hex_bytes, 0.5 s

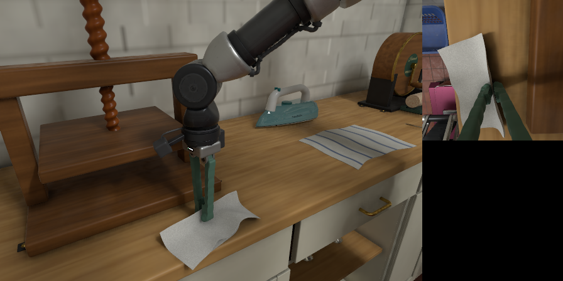R -23 349 450, 0 100 -1, -64 1 77, 2. Camera 372, -1 39 92, 100 2 0

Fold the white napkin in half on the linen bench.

7D58A37FA80980CACDF37
